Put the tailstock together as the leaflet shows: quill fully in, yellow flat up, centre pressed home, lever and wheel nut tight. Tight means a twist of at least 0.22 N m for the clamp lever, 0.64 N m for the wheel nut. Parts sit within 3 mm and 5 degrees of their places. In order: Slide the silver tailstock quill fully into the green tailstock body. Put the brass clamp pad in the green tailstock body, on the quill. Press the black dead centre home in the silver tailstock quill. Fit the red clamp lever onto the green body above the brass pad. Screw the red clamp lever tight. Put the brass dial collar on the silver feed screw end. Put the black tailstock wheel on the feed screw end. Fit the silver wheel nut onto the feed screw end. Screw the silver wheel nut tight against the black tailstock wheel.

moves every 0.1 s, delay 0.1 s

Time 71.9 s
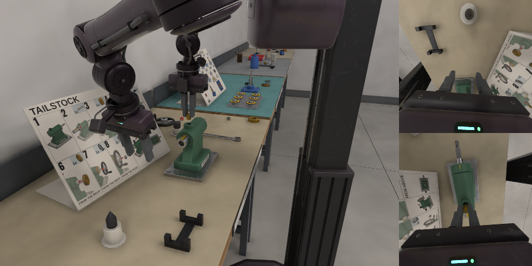C523 R488577472500600500593500463012e479476537 L459583412511596524412498548048e497494342

L476513457488505506500
L479518463489504506500e493498505
L483523470490504505500
L488523479492503504500
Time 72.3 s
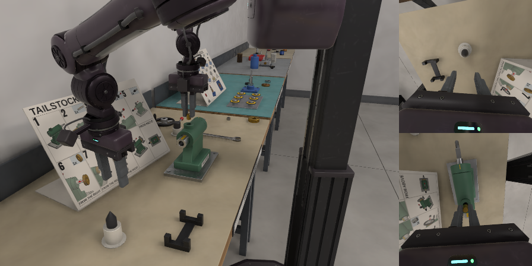C523 R488577472500600500593500463012e479476537 L449590394504600507416499554043e496492342

L495521489494502503500
L499514495
L501507499
L502503501499500501500
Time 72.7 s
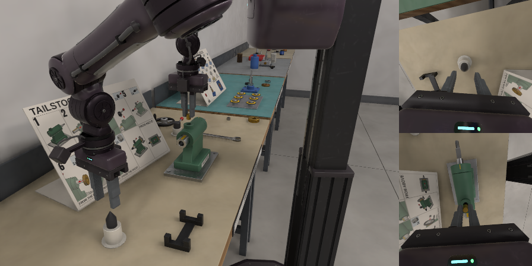C523 R488577472500600500593500463012e479476537 L446599389501600500417500556043e494494344

hold
hold
hold
R501501501
R500502501
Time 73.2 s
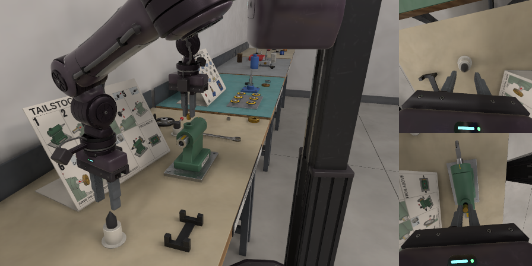C523 R488577472500600500593500463012e479476537 L446599389500600500418500557043e494495344

R500504500
R501507499
R501508500
R501508501 L501499500
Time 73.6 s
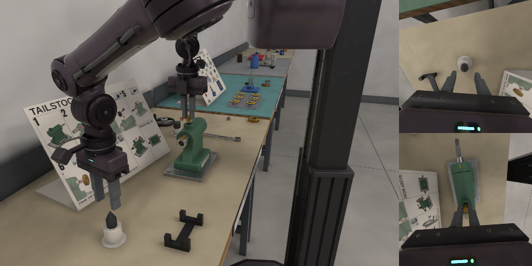C523 R488579471500600500593500463012e479477536 L446599389500600500418500557043e494495344

R501506501
R501504500
hold
R501500501
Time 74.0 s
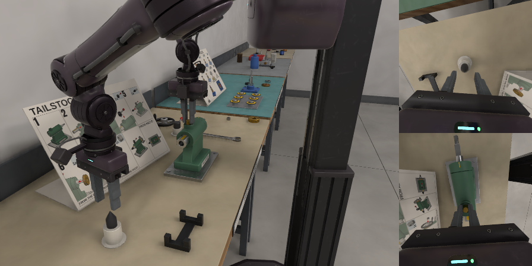C523 R488582471500600500593500463012e479479536 L446599389500600500417500557043e494495344

hold
hold
R501500501499500500515
R501500501499500500514
hold
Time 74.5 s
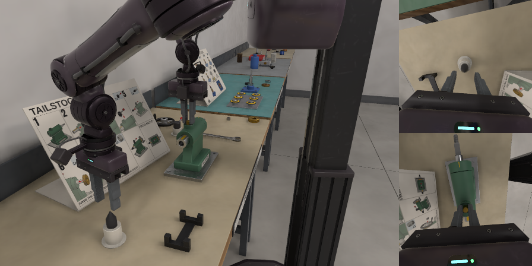C523 R488582471500600500593500463012e479479536 L446599389500600500417500556043e494495344

hold
hold
hold
R501497501
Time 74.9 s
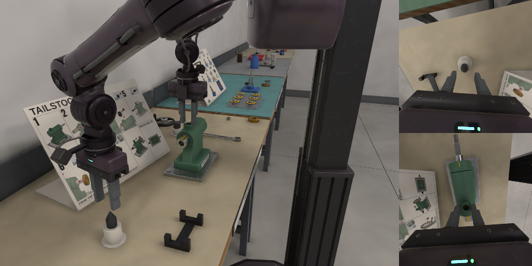C523 R488583471500600499593500463026e479479536 L446599389500600500418500557043e494495344

R501493503500499500500
R500487509500498500500
R499481518500496500500e507482517
R496481530500495500500
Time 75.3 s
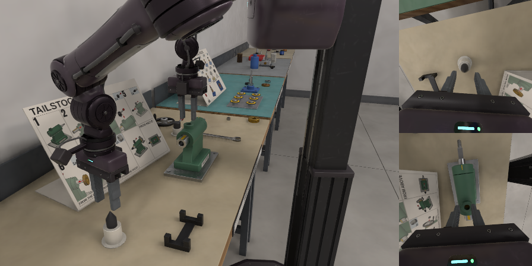C523 R488578474500600500594500465026e480477538 L446599389500600500417500557043e494495344

R493486542500493500500
R491494549500492500504
R490500551500492500500
R490505552501492500510e531495536 L501499501
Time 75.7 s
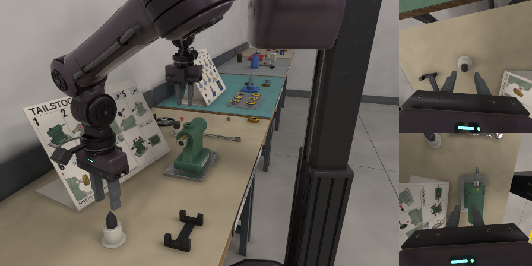C523 R484574489500600499597500474026e489470555 L446599389500600500417500557043e494495344

R491509551500492500500e535502535
R491512551500492500508e538512534
R491514551501492500500e537519529
R492516550501492501505
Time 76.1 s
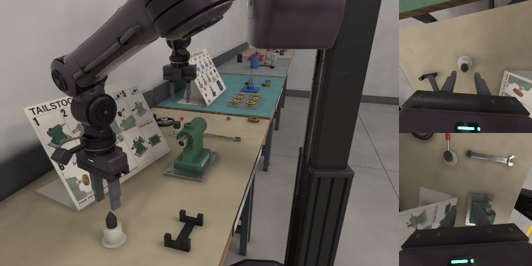C523 R480577512501600499599499486043e505472572 L446599389500600500417500557043e494495344

R494519549500492501500e530512517 Le498501502
R494522547500492500500e525512512
R493525545500491500500
R493528540501492501500
